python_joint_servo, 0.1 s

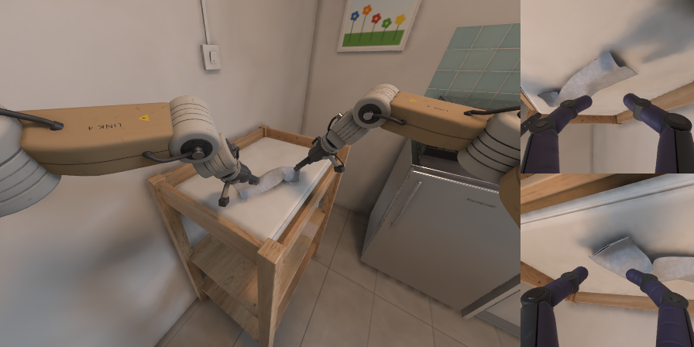R joints 110 34 -99 73 -60 -2 13, 633 -273 980, 59 16 -79, -42 90 -13, 46, tips 0 -32 146, 0 31 147. L joints 114 -6 -102 73 -61 -13 59, 562 -39 987, 64 -24 -73, 37 93 2, 37, tips 0 28 146, 0 -26 146. Torso joints 416. Head -10 33. Camera 119 -17 1305, 82 -15 -55, -17 -98 0
right.servo_j([1.922, 0.602, -1.731, 1.276, -1.048, -0.041, 0.228])
right.gripper.move(0.046)
right.move_thumb(0.000, -0.032, 0.146)
right.move_index(0.000, 0.031, 0.147)
left.servo_j([1.997, -0.100, -1.774, 1.280, -1.068, -0.233, 1.025])
left.gripper.move(0.037)
left.move_thumb(0.000, 0.028, 0.146)
left.move_index(0.000, -0.026, 0.146)
torso.move(0.416)
head.move(-0.175, 0.578)

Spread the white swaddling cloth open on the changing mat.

right.servo_j([1.912, 0.589, -1.770, 1.230, -1.001, -0.021, 0.076])
left.servo_j([1.975, -0.020, -1.786, 1.279, -0.952, -0.145, 0.816])
left.gripper.move(0.041)
left.move_thumb(0.000, 0.030, 0.146)
left.move_index(0.000, -0.029, 0.146)
